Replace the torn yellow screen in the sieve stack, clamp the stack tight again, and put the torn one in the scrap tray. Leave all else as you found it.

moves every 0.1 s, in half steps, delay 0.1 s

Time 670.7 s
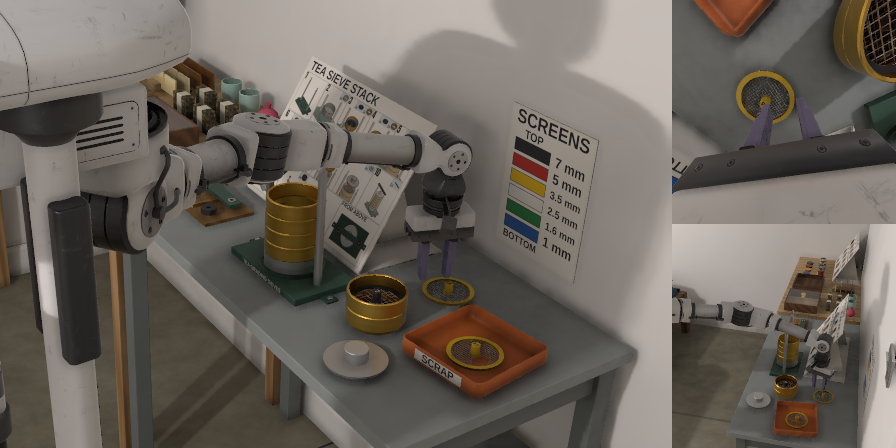C528 R552741648500600500404500474033e478664601

R504500500
hold
hold
hold
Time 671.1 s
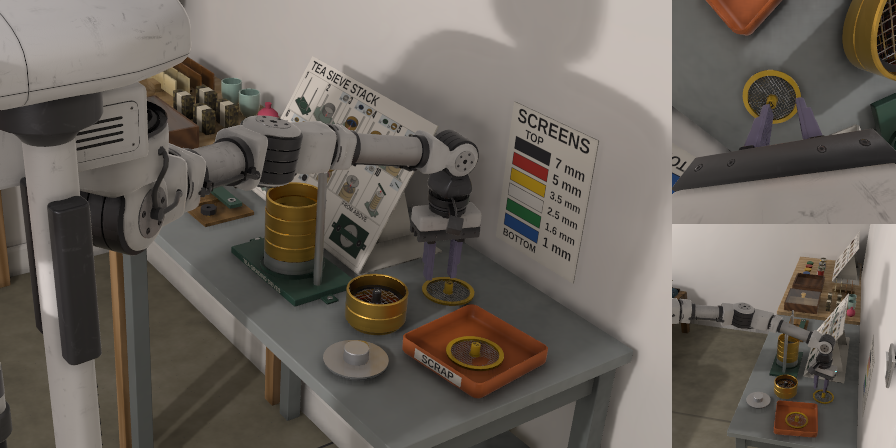C528 R554741649500600500404500474033e481664599

R516502505
R528506508
R524518503499502502500
R512528503
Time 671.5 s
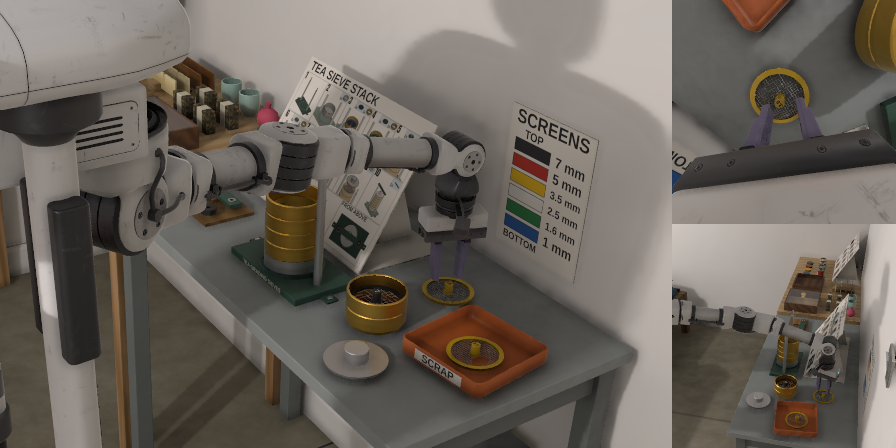C528 R558742650500600500404500474033e487665595

R503526502502500501500
R502520501
R501510503
hold
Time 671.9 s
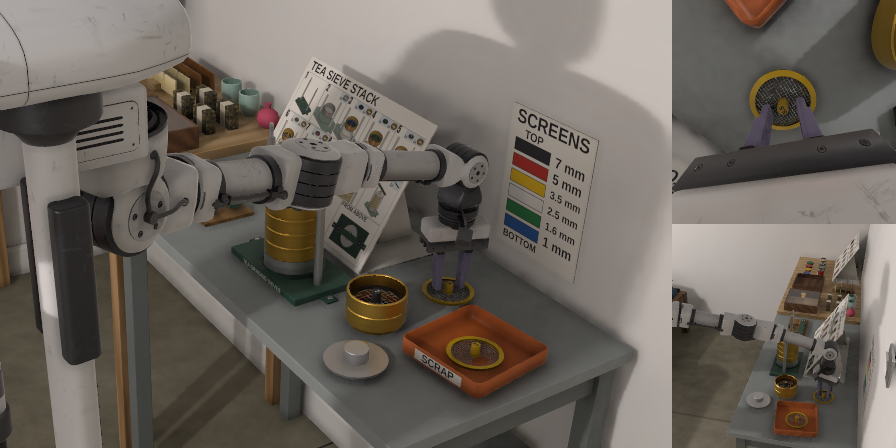C528 R558747650499600500403499474033e495668589

hold
R500500500500500500473
hold
hold
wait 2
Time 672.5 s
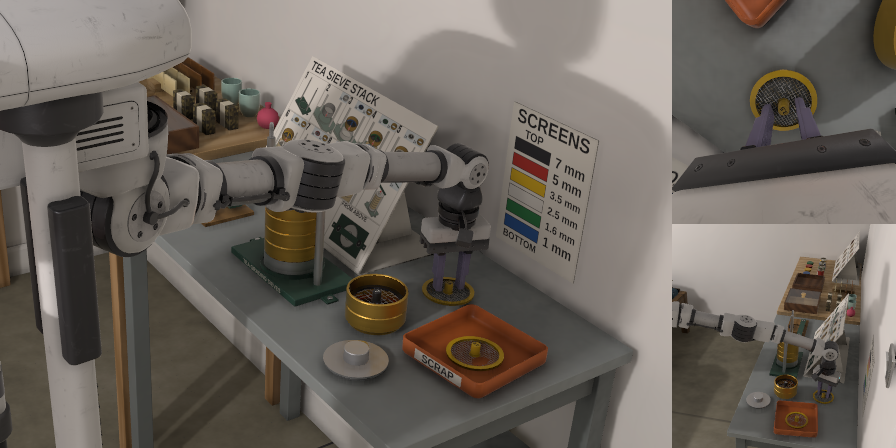C528 R559747650500600500403500474024e496668588

hold
hold
hold
R500480500
R500458500
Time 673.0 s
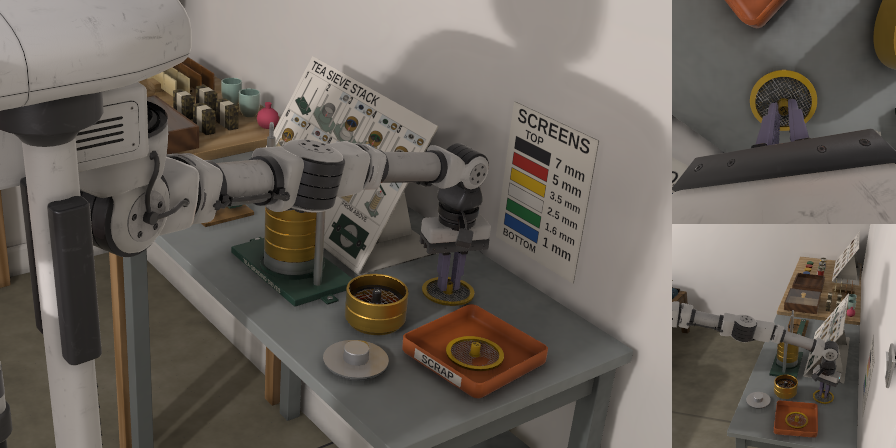C528 R559747650500600500403500474013e496668588

R499430502
R500412500
R500398500
R501396498
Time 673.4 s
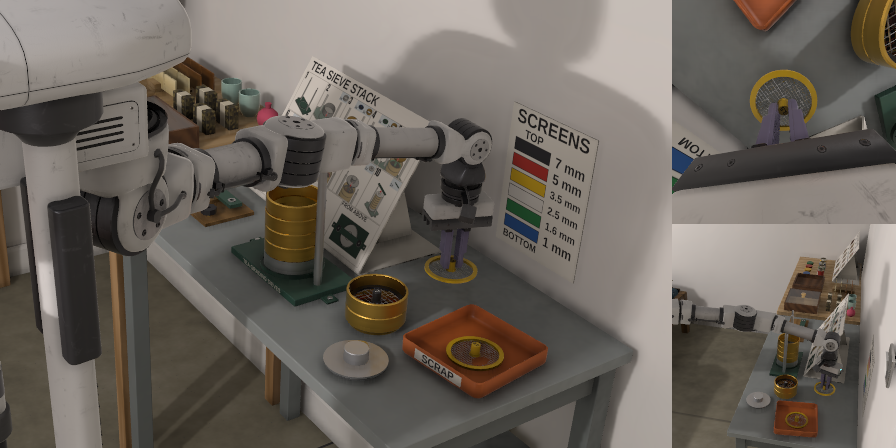C528 R559733650500600500403500474013e489661595

R500394500
R497396501
R480400506
R462404507
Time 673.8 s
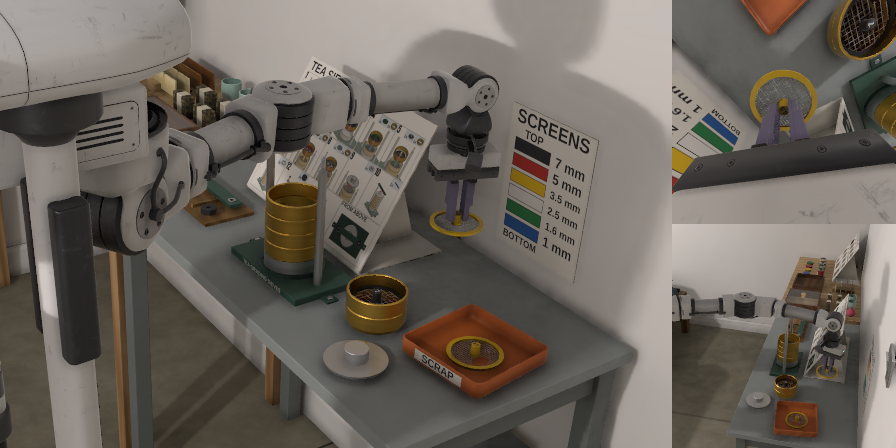C528 R558710650500600500403500474013e485649598

R443414511498500499500
R428426516
R417440518
R410450518
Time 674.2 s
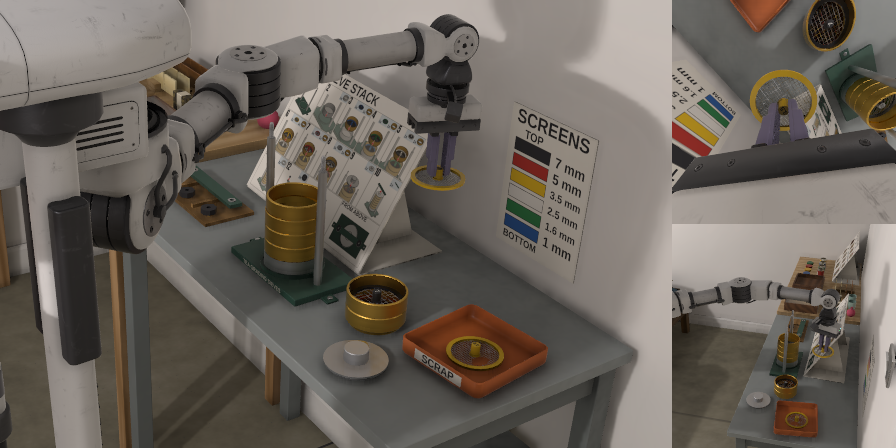C528 R547691652500600500403500474013e471639604

R406458521e410488518
R403464521e415490515
R401474522
R399478521
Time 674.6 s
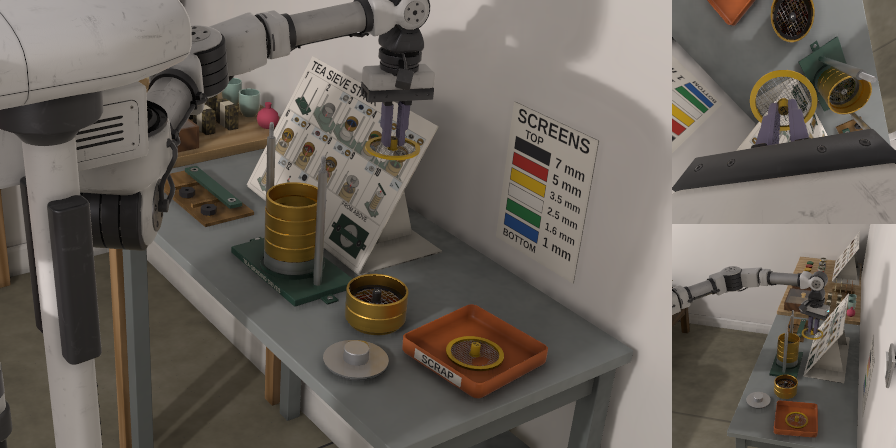C528 R526681656500600500403500474013e452635609

R397484520
R399492521
R403502521
R413510518
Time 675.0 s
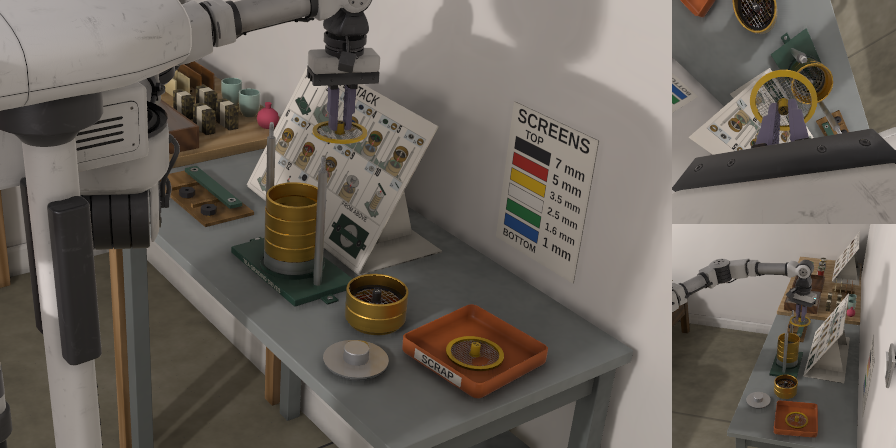C528 R504678660500600500403500474013e432633609

R438522512
R465536506
R486558503
R497578501
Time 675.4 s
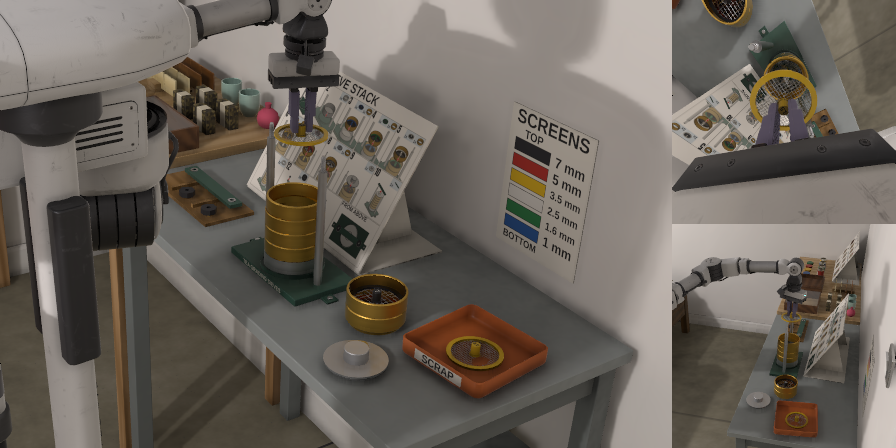C528 R490683663500600500403500474013e421636608

R500588500
R500588500
R500570500
R500546500
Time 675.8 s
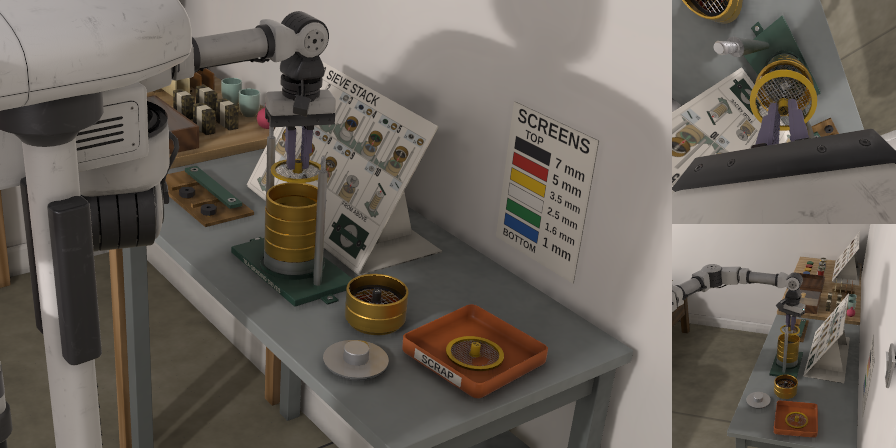C528 R489701663499600500403499474013e420644608

R500522500
hold
hold
hold
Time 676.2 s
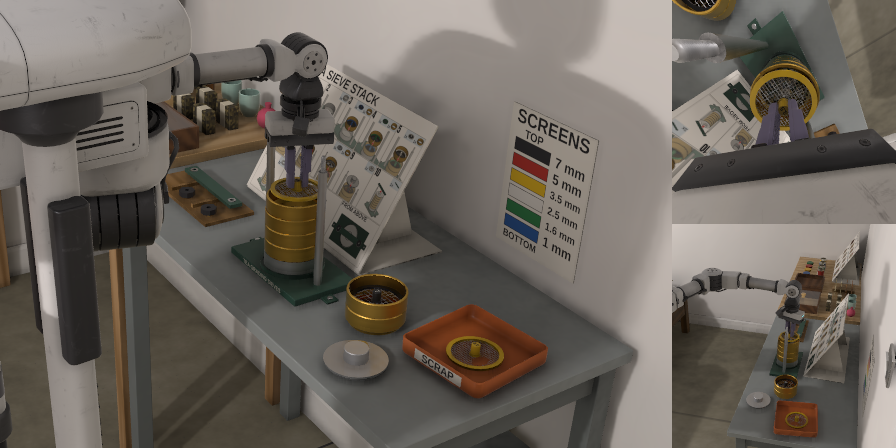C528 R489707663500600500403500474013e420648608

R500502500
R498506499
R498510499
R498510499
R500512500
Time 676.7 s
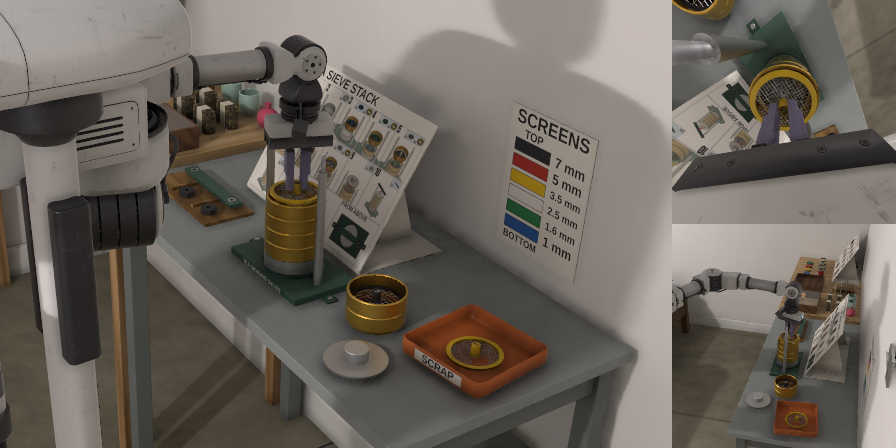C528 R489708663499600500403499474013e419648608

R500512500
R500510500
R500510500
R500512500
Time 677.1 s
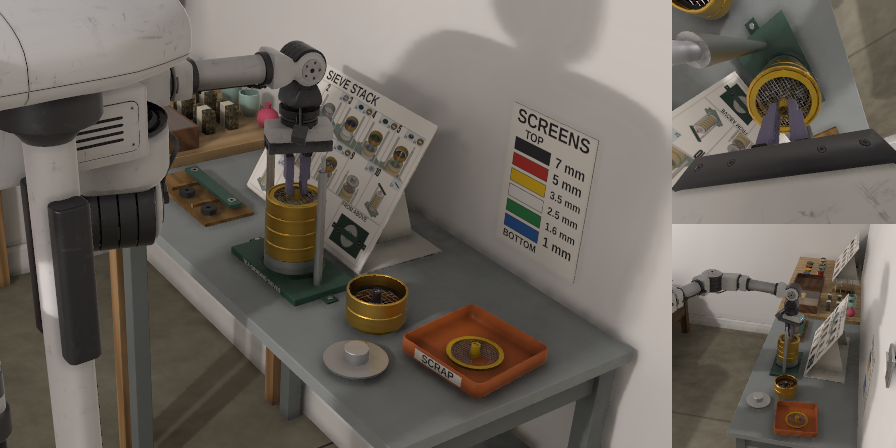C528 R489711663500600500403500474013e419649608

R500512500
R500510500
R500510500
R500510500
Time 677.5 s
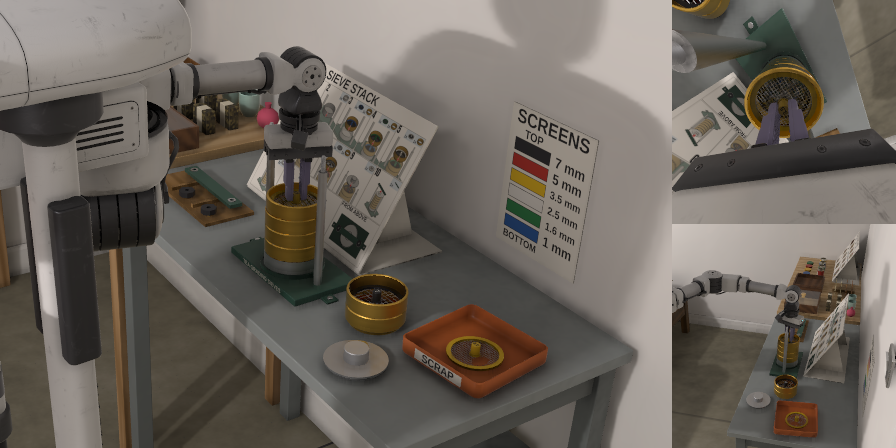C528 R489713663500600500403500474013e419651608

R500510500
R500508500
hold
hold
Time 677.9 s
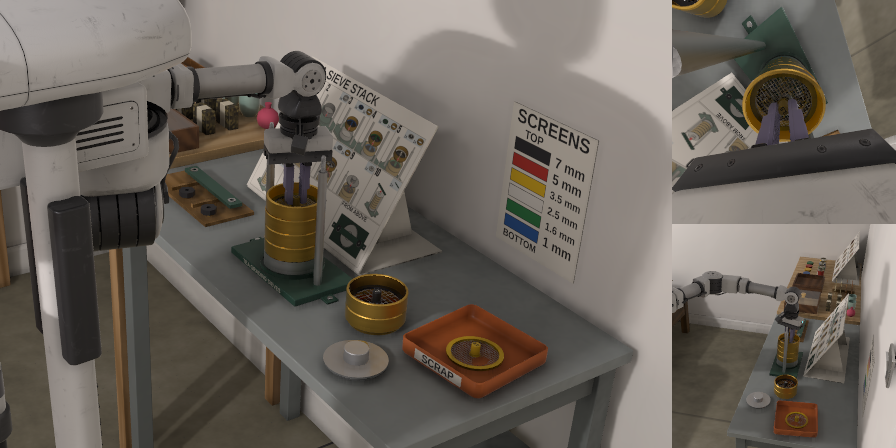C528 R489715663499600500403499474013e420651608

R500502500501500498520
hold
hold
hold
hold
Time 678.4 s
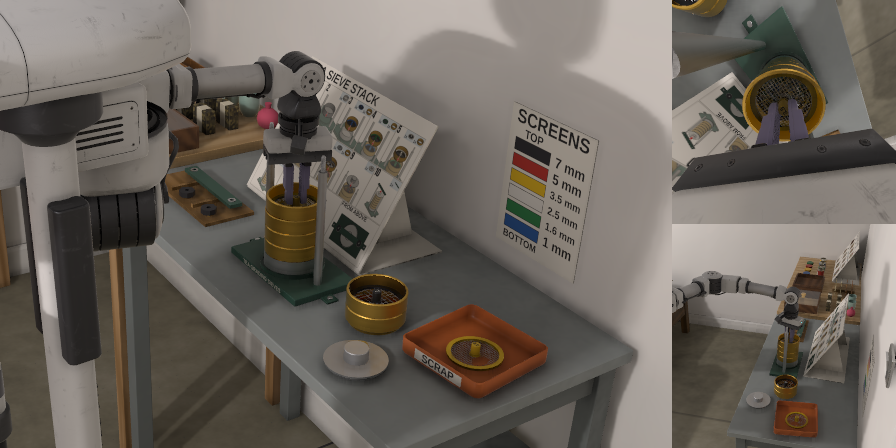C528 R489715663500600500403500474019e419652608

hold
hold
hold
R500482500
R500458500
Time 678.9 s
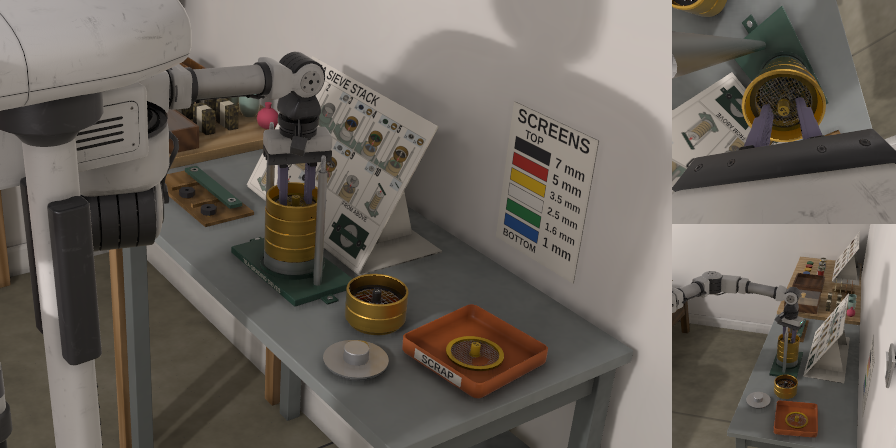C528 R489715663500600501403500474033e419652608

R500430500
R500410500
R500400500
R500400500
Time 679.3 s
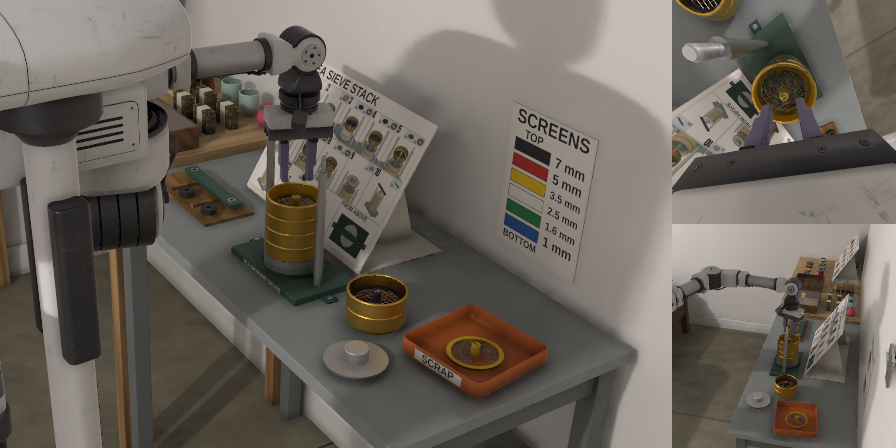C528 R489701663500600501403500474033e419644608

R500410500
R504428498497498501540
R513450487497496501540
R524466473500496500540
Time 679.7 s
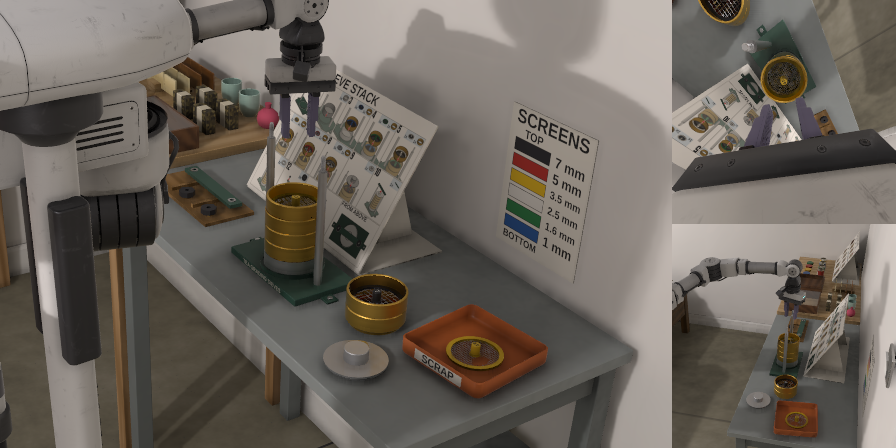C528 R489682663500600500404500474033e420635607

R542476453500492500540
R558478435500490500540
R569484425500488500540
R571492422500486500532
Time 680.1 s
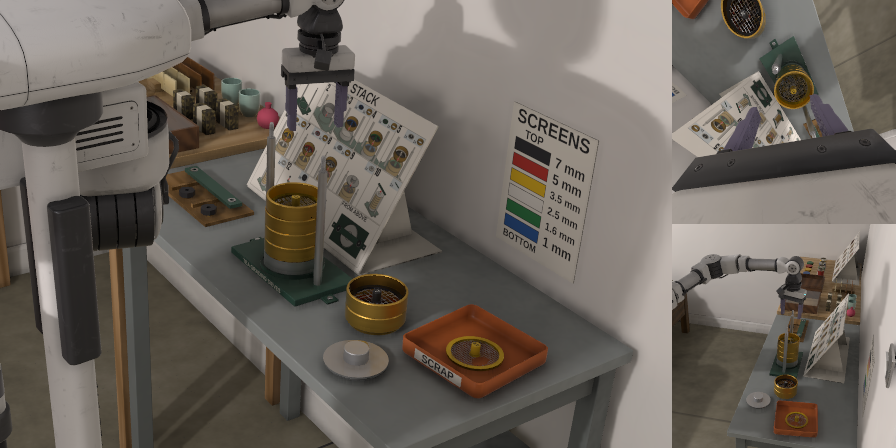C528 R498676653500600500405500468078e423631607

R569504421500486500500
R568514423500486500500e536508506
R565532428500486500500
R559550433498486499500
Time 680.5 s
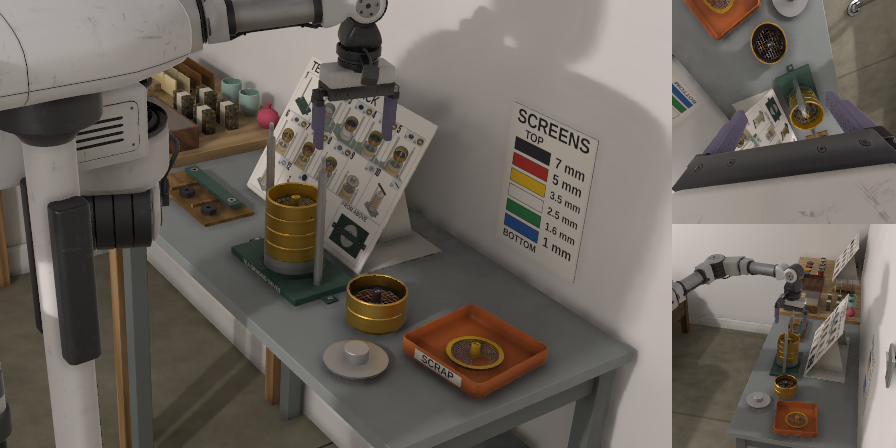C528 R514676636500600501409500458110e430630608

R547570445498486499500
R535586460500486500500
R520598480500488500500
R508604491500490500500
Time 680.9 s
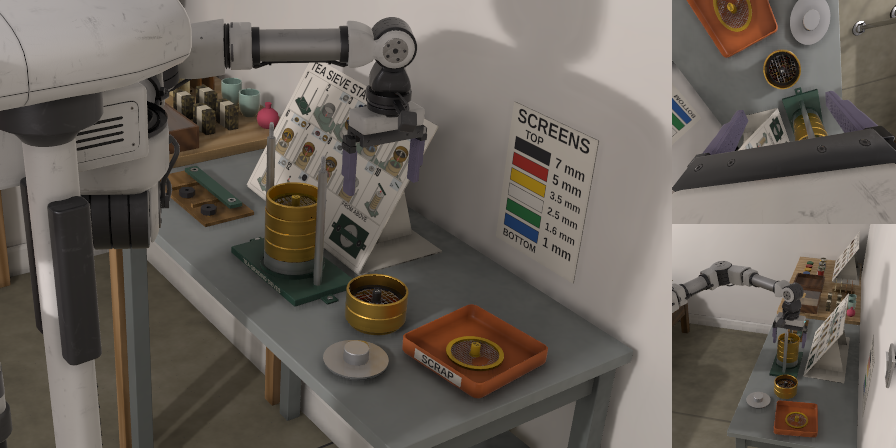C528 R524691624500600500414500448110e437636610

R501606498500492500500
R498604499498494499500
R500600500
R500592500
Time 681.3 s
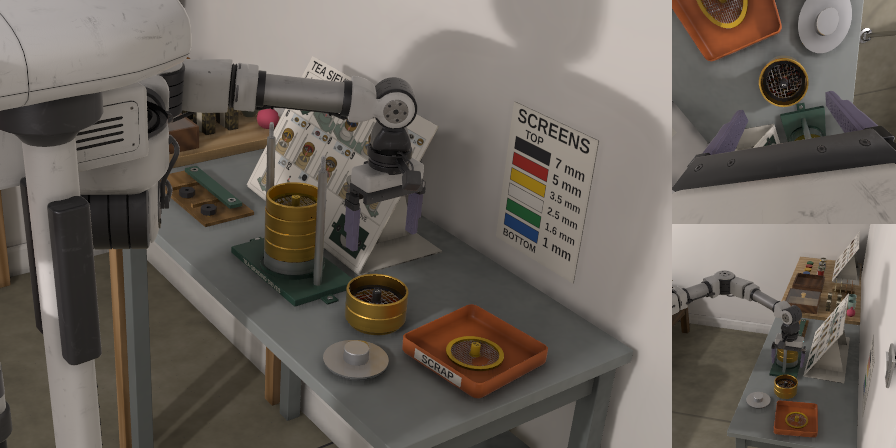C528 R525714623499600500418499443110e438647610

R500570500
R500546500
R500522500
hold
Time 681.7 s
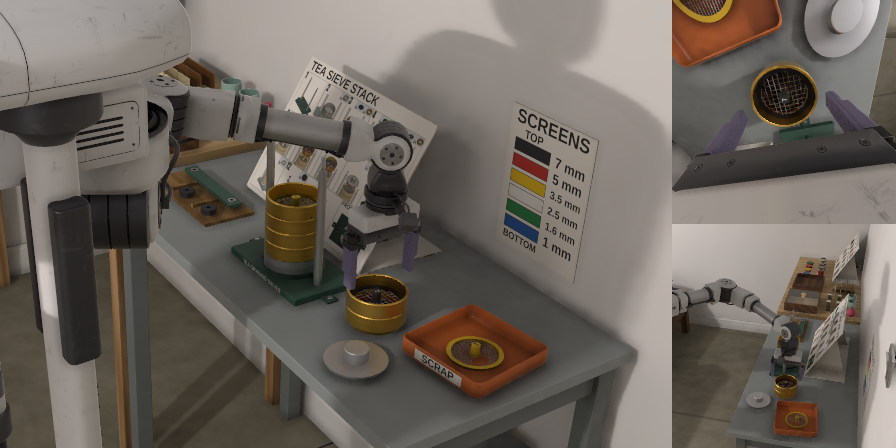C528 R525729623500600499418499443110e439655610

hold
hold
hold
R500514500
R501532498
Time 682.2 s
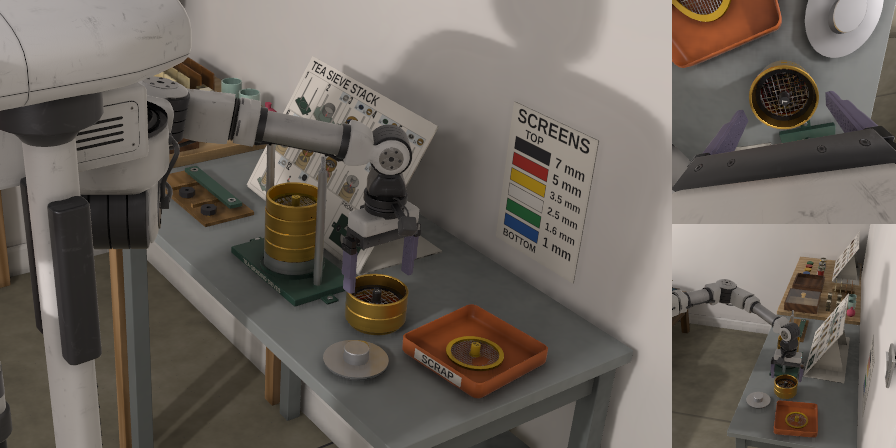C528 R525730623500600500418500443110e439655610

R501544498
R498548499
R498548499
R500544500
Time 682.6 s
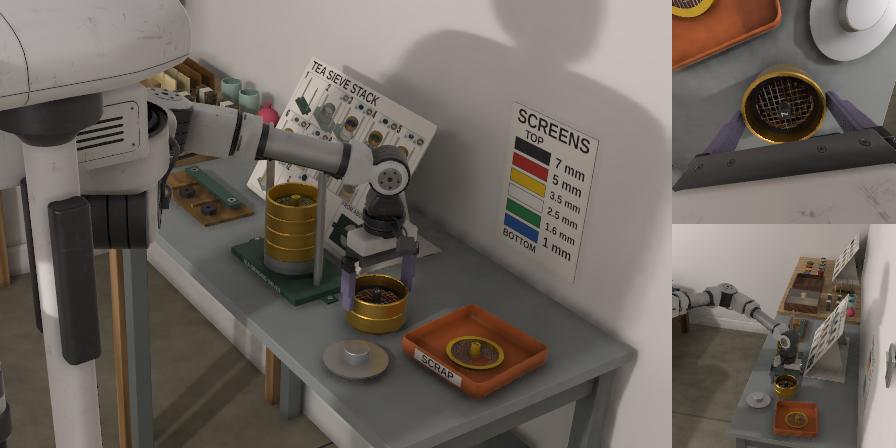C528 R525740623500600499418500443110e440660610

R500530500
R500518500503500499500
R500508500
R500502500500500500500
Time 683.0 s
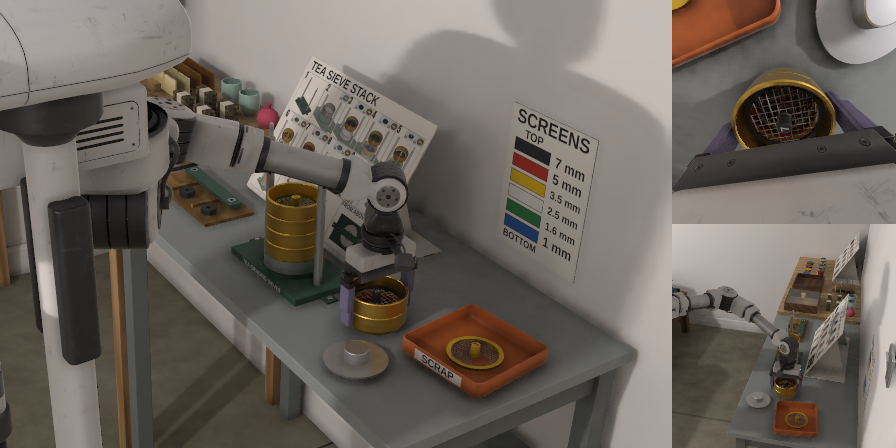C528 R525746623500600500418500443110e441663609

hold
R500500500500500500479
hold
hold
hold
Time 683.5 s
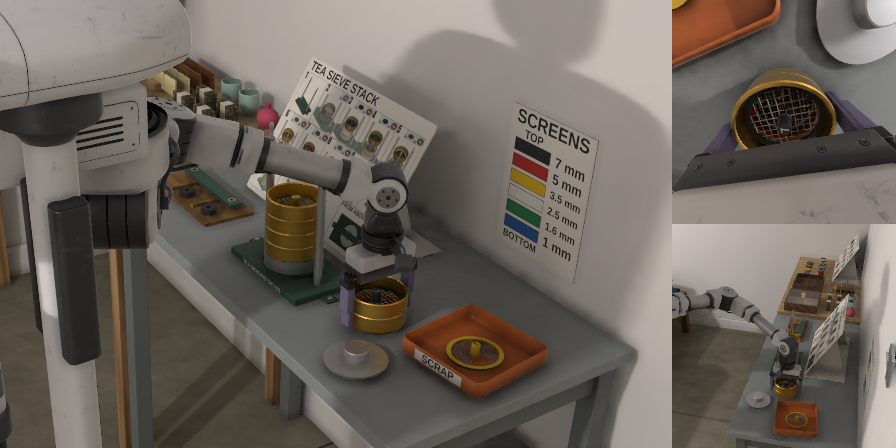C528 R525746623500600500418500443110e441663609

hold
hold
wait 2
R500480500
R500458500
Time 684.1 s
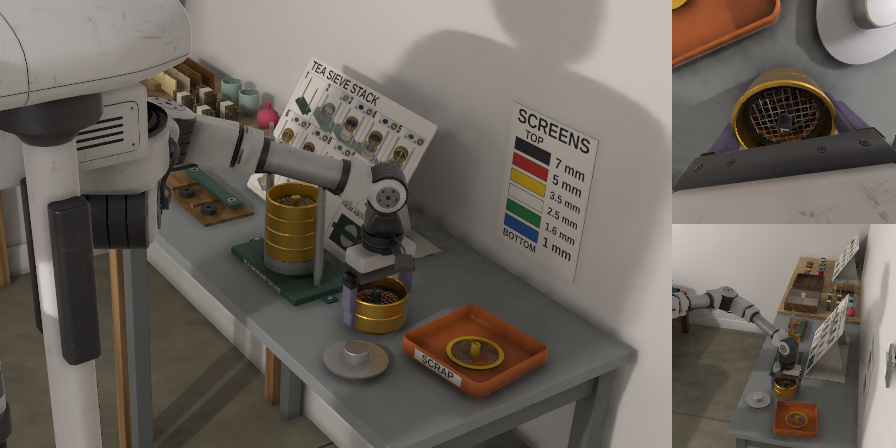C528 R525746623500600500418500443100e441663609

R500430500e491474504
R500410500e488462504
R500398500
R500394500
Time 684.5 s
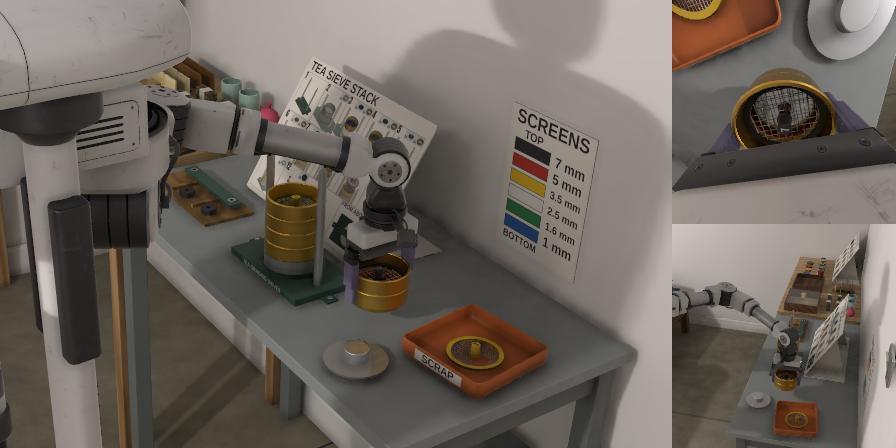C528 R525732623500600501418500443100e439657610

R500394500
R500396500
R499396502
R498394503
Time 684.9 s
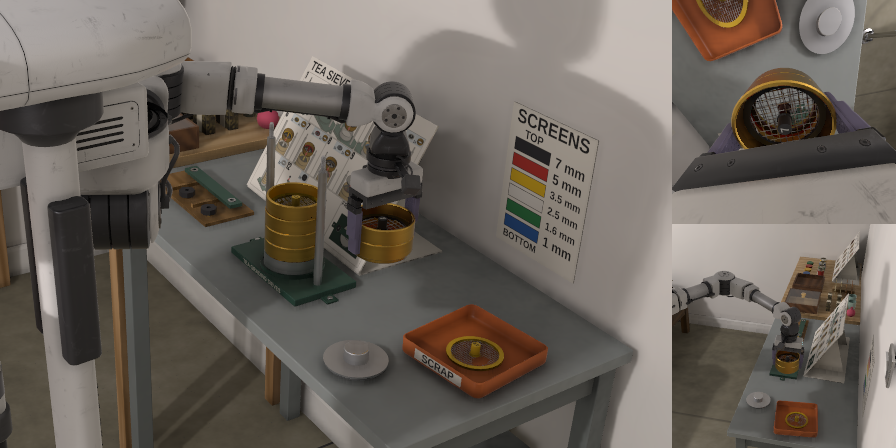C528 R525709623500600500418500443100e438645610

R490396512
R481402523
R465416540
R453430555
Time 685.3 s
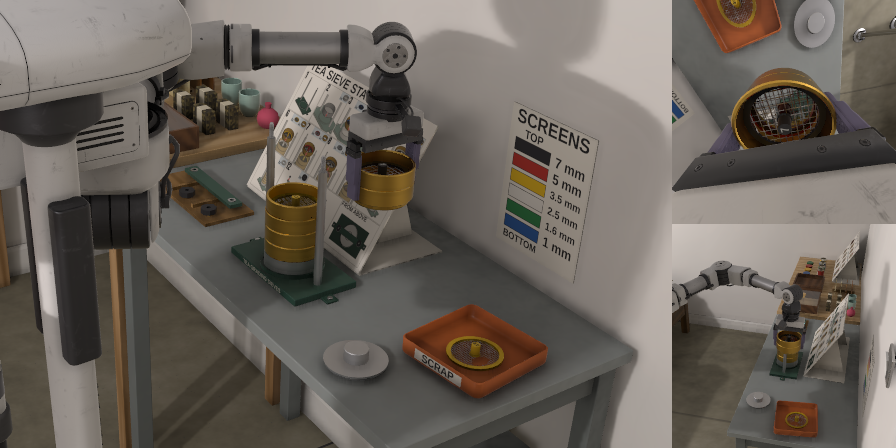C528 R523687626500600500418500443100e436634609

R441448567
R436464571
R433476576
R432488577
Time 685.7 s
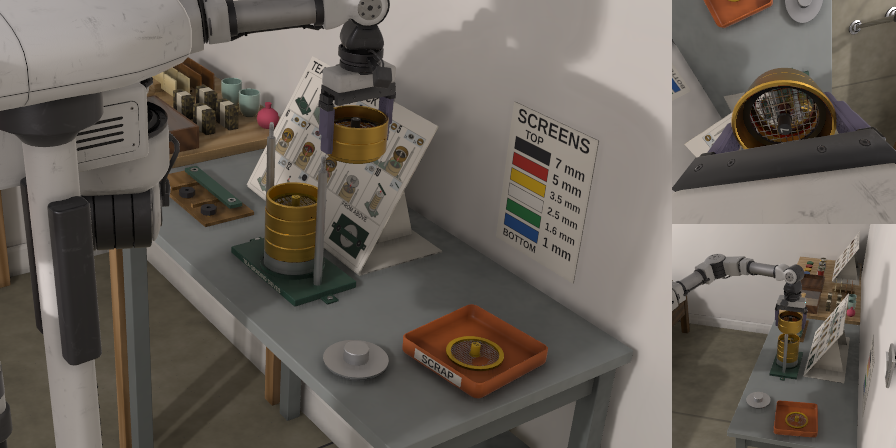C528 R511675639500600500418500443100e428629608

R430500576
R433508576
R442512565
R457518549
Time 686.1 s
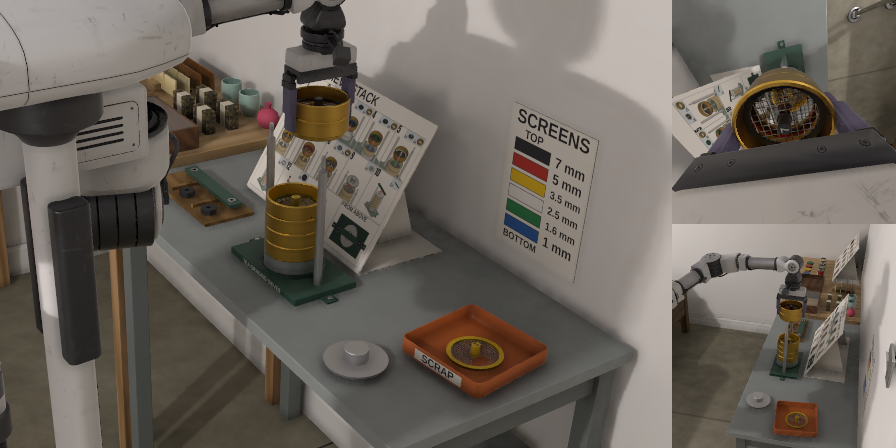C528 R495674656500600500418500443100e422630607

R476528527
R488542511
R496564502
R500582500
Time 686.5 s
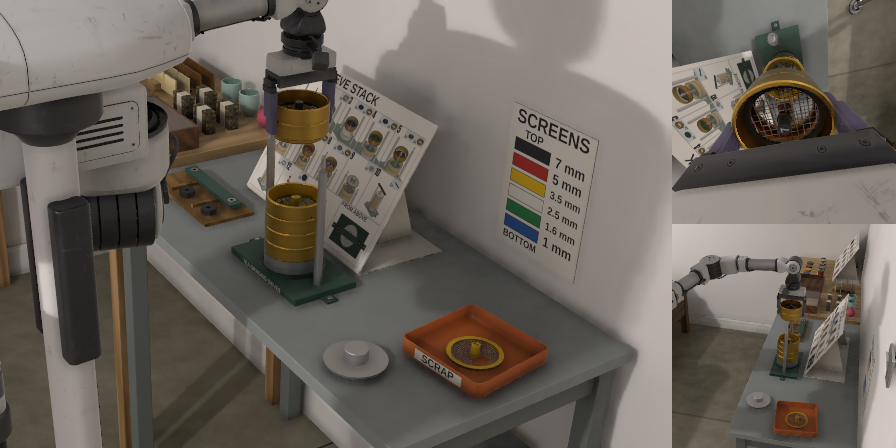C528 R489681663500600500418500443100e420633607

R501592498
R501588498
R501568498
R500544500
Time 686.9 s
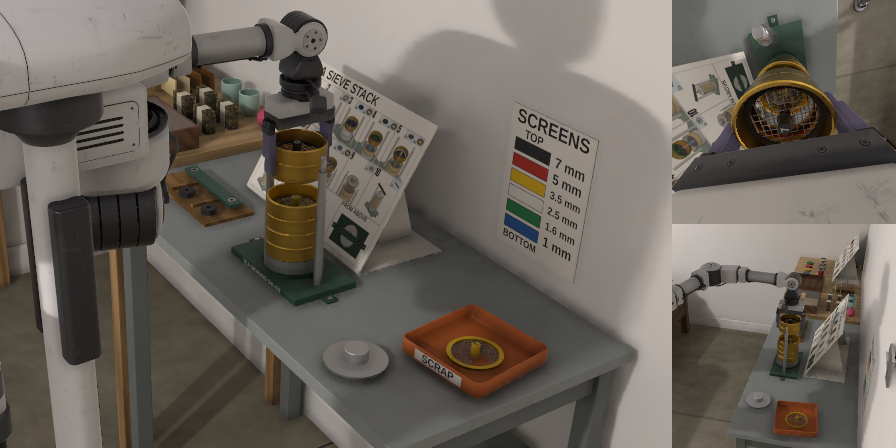C528 R489700663500600500418500443100e419643608

R500520500
hold
hold
hold
R500502500
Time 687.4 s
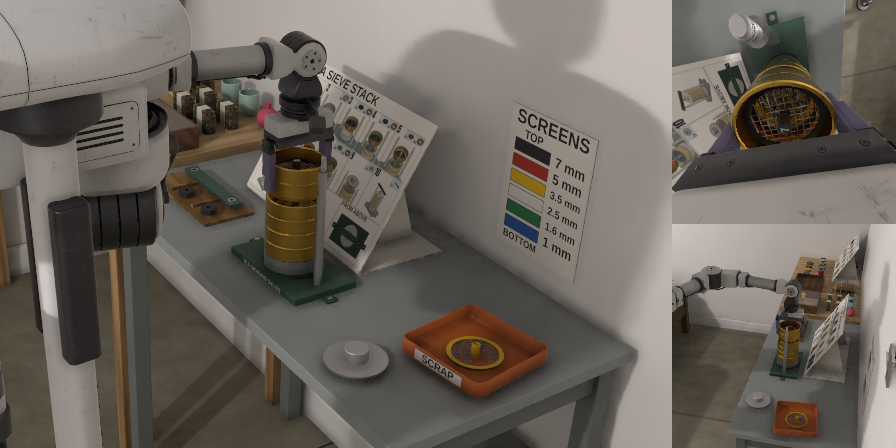C528 R489706663500600501418500443100e419646608

R500506500
R500508500
R500508500
R500508500
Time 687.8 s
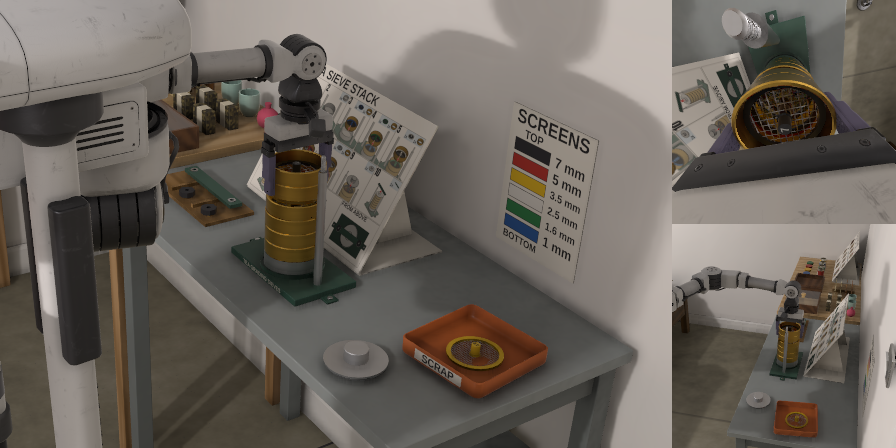C528 R489708663500600500418500443100e419646608

R500508500
R500508500
R500508500
hold
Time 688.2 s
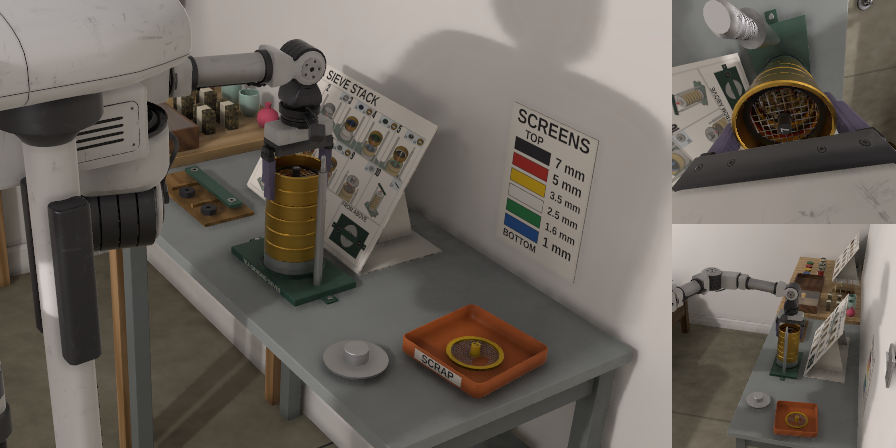C528 R489710663500600500418500443100e419647608

hold
R500498500
hold
hold
hold
R500500500500500500514
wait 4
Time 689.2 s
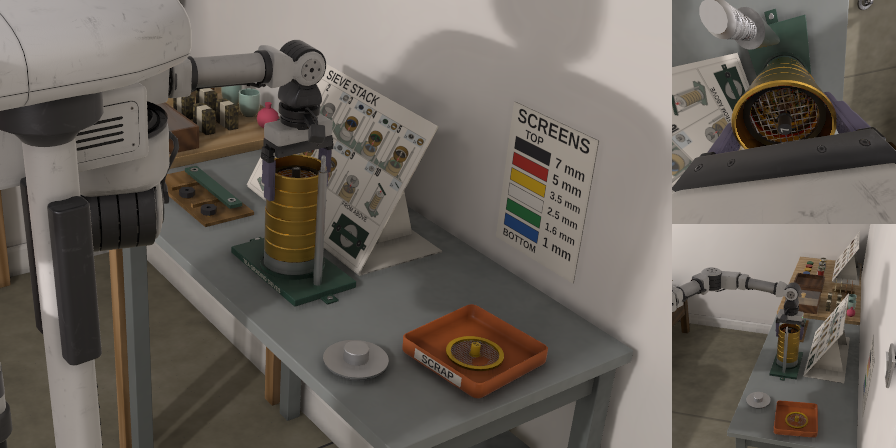C528 R489710663500600501418500443101e419647608

hold
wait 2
R500482500
R500460500
R500432500
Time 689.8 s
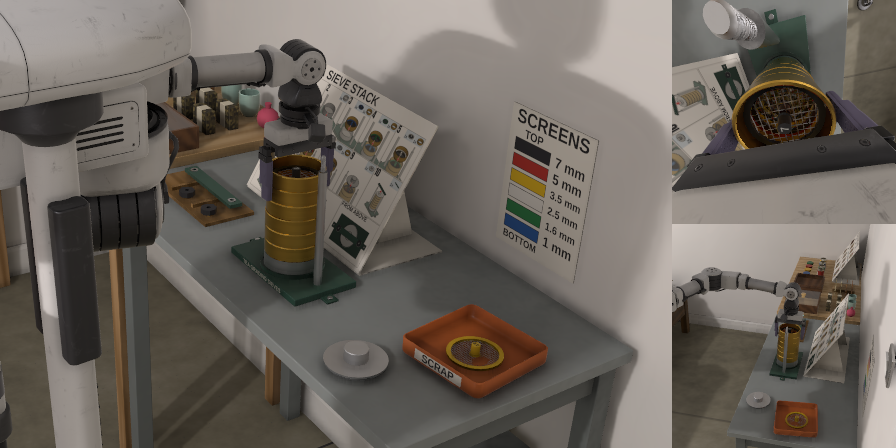C528 R489709663500600500418500443110e419647608

R500414500
R499406502
R500410500
R503430495
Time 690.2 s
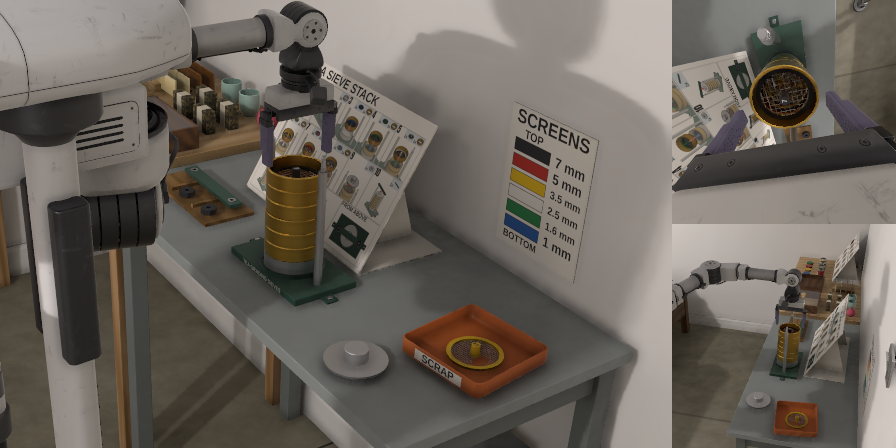C528 R489691663500600501418500443110e419638607

R506452487498498499460
R514470464498498499460
R523478439500500500460
R531484418500502500460
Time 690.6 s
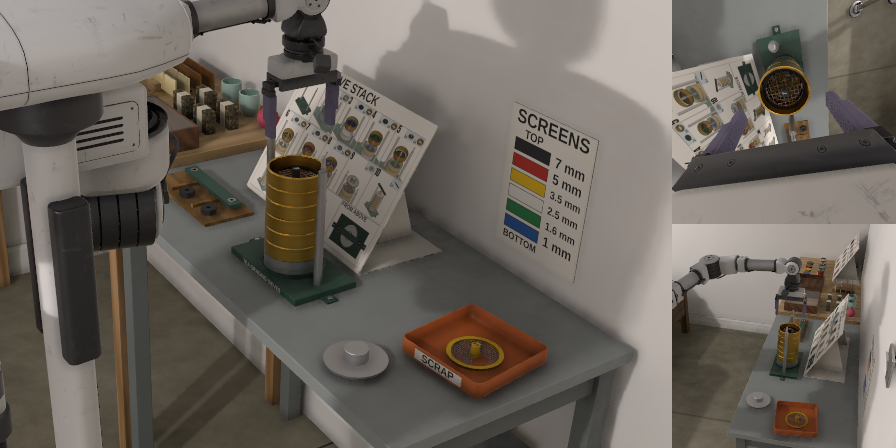C528 R490680659500600500418500442103e419632606

R534490406499500502472
R536498402
R537504400
R536512402
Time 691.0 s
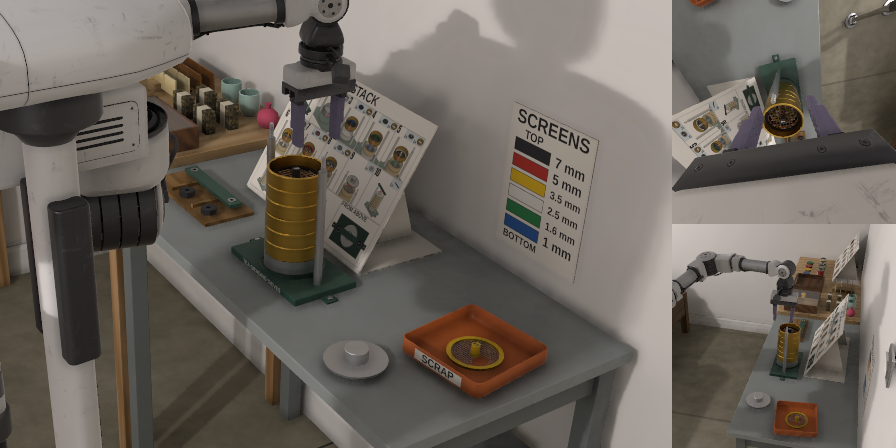C528 R498677639500600500418500442061e417629605

R538522403
R537532405
R535540408
R532550413
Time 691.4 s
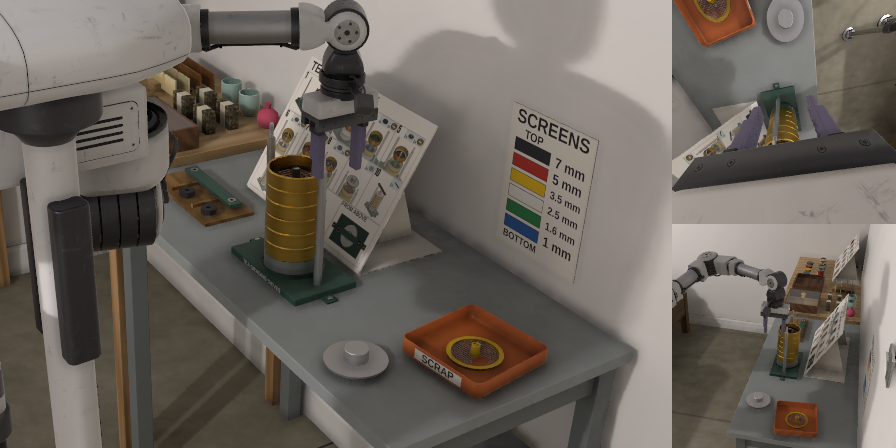C528 R506682618499600500418500442061e419629606

R530560419
R526572429
R525582438
R520590451
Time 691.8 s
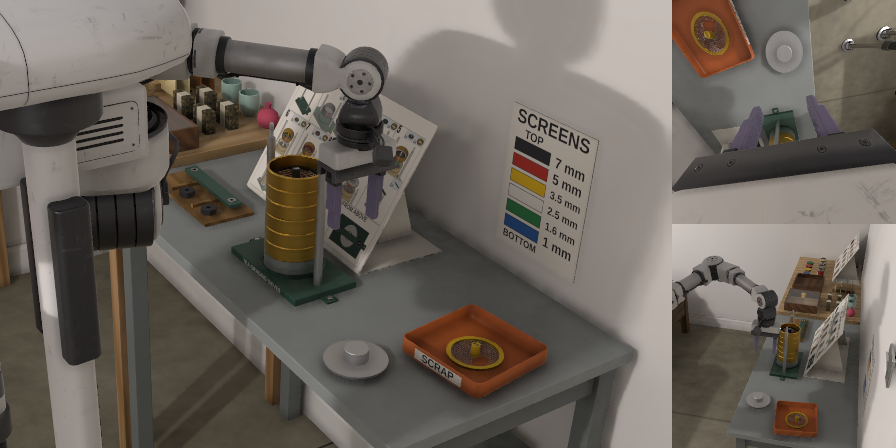C528 R513695601499600500418500442061e425634608

R513594461
R508600472e522558507
R506602483
R504600490
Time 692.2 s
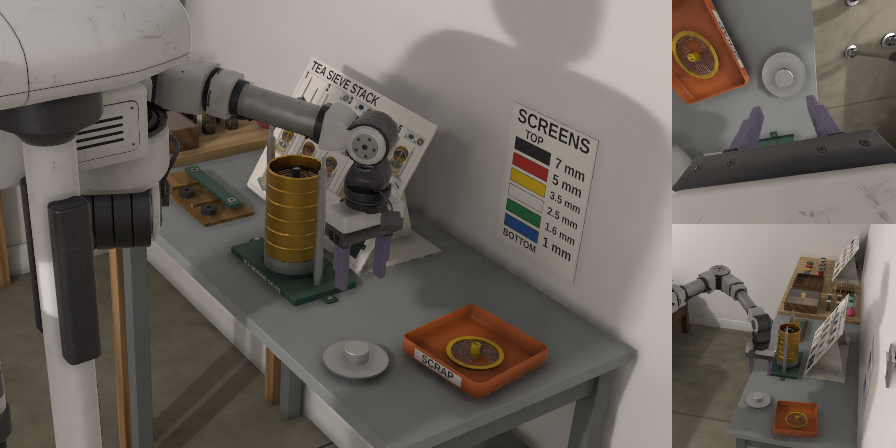C528 R516716592499600500418499442061e431644610

R500592496501500498500
R500568500
R499546502
R500522500
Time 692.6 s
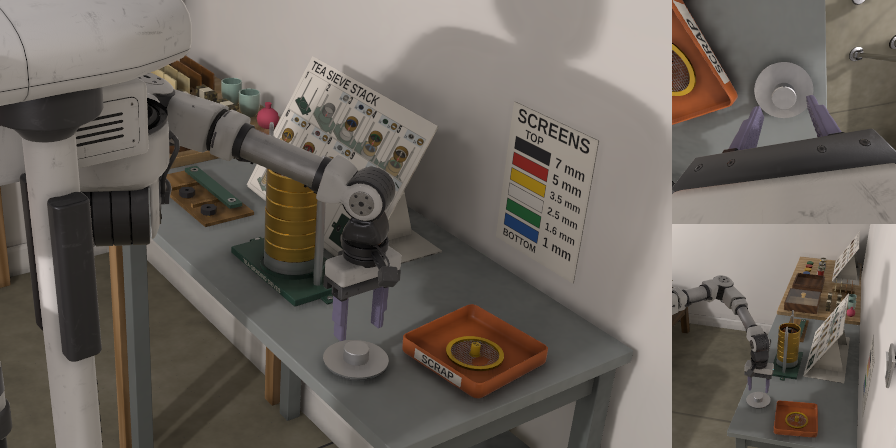C528 R517735591500600500418500442061e433654610

R500506500
hold
hold
hold
R500512500
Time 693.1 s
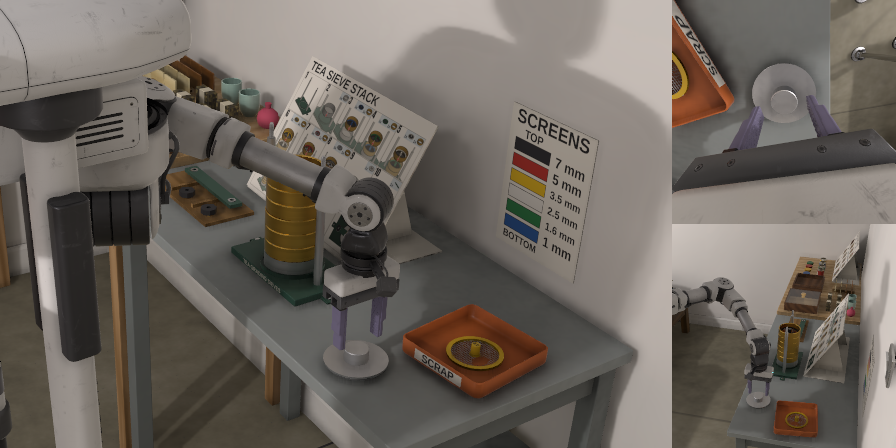C528 R517738591500600500418500442061e434655610

R500524500
R500528500
R500528500
R500522500e503518499
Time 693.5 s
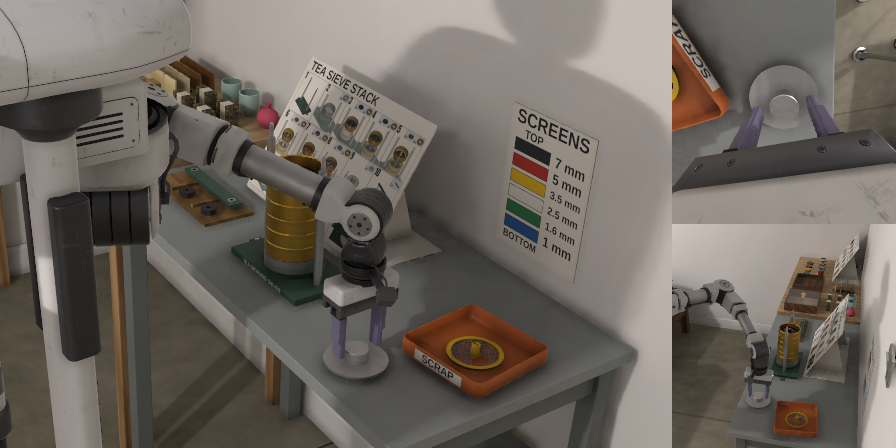C528 R517743591500600500418500442061e434658610

R500514500e500514500
R500506500500500500468
hold
hold
